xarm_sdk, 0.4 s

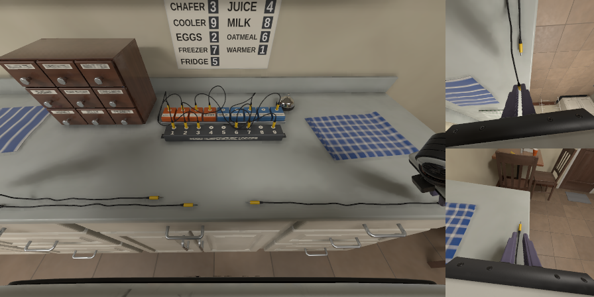R 316 -579 49, 0 -70 -71, -100 1 0, 17. L 316 707 99, 1 62 -79, -100 -7 -6, 9. Base. Head 0 50. Camera 147 0 450, 64 0 -77, 0 -100 0
right.set_servo_cartesian([315.8, -578.6, 48.9, -179.8, -44.7, -90.6])
right.set_gripper_position(111)
left.set_servo_cartesian([315.9, 706.5, 99.0, -175.3, 37.9, -83.0])
left.set_gripper_position(57)
base.move(0.0, 0.0, 0.0)
head.move(-0.1, 50.0)

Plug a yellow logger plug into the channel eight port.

right.set_servo_cartesian([315.8, -578.7, 48.7, -179.9, -44.7, -90.6])
left.set_servo_cartesian([349.8, 614.2, 127.0, -171.9, 28.5, -76.2])
left.set_gripper_position(0)
base.move(-0.1, 0.0, 0.0)
